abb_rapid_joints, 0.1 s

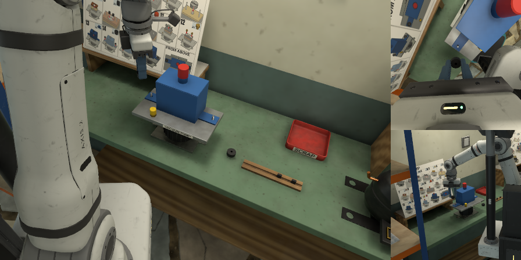R joints -80 13 106 0 60 -112, 143 462 191, 0 0 -100, 21 -98 0, 23. Torso joints 455. Base. Camera 206 -188 648, 11 68 -72, 99 -8 8
MoveAbsJ [-79.8,13.4,106.4,-0.1,60.1,-112.5], vmax, fine, tool0;
g_MoveTo 23.4;
Set_torso [455.0];
Set_base [0.0,0.0,0.0];

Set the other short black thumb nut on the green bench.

MoveAbsJ [-84.1,15.4,109.3,-0.1,55.3,-86.7], vmax, fine, tool0;
g_MoveTo 18.5;
Set_base [0.1,0.0,0.0];
